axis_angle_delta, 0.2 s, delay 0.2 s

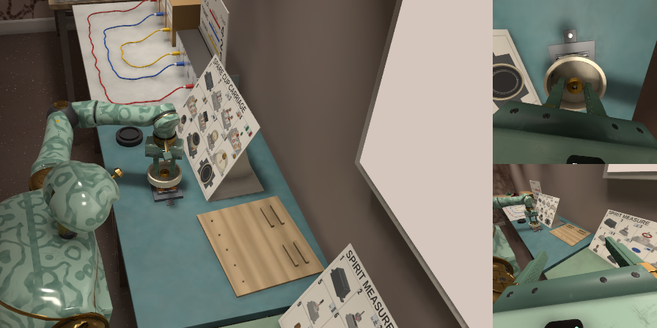R 261 -312 326, 68 70 -22, 73 -63 24, 110. L 442 458 59, 0 0 -100, -93 38 0, 36. Base. Camera 87 -950 1347, 31 69 -65, 94 -34 8

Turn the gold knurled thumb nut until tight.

right position: 0.0 0.0 0.0
left position: 0.0 0.1 0.0; rotation: 0.00 0.00 1.00 50.6
base: 0.0 0.0 0.0
